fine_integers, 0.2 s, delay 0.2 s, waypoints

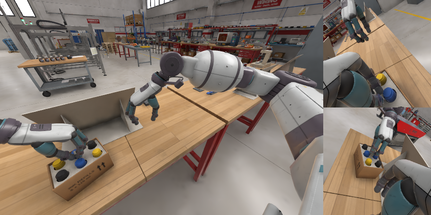R 571 -194 1035, 0 0 -100, 36 93 0, 54, tips 22 21 153, 30 95 154, 6 95 154. L 591 84 985, 1 -6 -100, -9 99 -6, 1, tips 21 -47 153, 30 -68 154, 6 -70 154. Base. Head -34 34. Camera 227 -50 1347, 68 -46 -57, -56 -83 0
57109,-19394,103479,5794,30841,-22,5364,2167,2123,15280,3012,9520,15442,567,9532,15425,59126,8373,98507,-1471,31340,-1006,117,2111,-4741,15318,3009,-6783,15376,574,-7012,15449,0,0,0,-5988,6017

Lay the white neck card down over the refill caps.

57103,-19398,103490,5728,30868,-93,5397,2180,2094,15281,3008,9433,15439,571,9440,15419,59045,8430,98807,-1488,31401,-1170,973,2208,-4197,15318,3013,-7329,15369,571,-7580,15427,6,0,0,-5980,6016
